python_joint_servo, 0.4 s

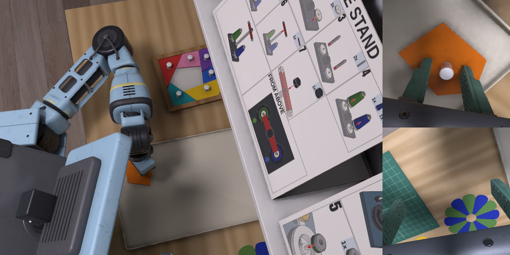R joints 170 32 -85 88 -54 115 -114, 461 -166 286, 0 0 -100, 0 100 0, 110. L joints 145 56 -88 137 106 -94 118, 381 215 27, 0 0 -100, -60 80 0, 37. Torso joints 196. Base. Camera 453 -277 1399, 6 41 -91, 100 -1 6
right.servo_j([2.969, 0.559, -1.487, 1.534, -0.936, 2.010, -1.993])
right.gripper.move(0.110)
left.servo_j([2.529, 0.984, -1.540, 2.389, 1.857, -1.636, 2.061])
left.gripper.move(0.037)
torso.move(0.196)
base.move(0.000, 0.000, 0.000)

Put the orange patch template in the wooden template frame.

left.gripper.move(0.000)
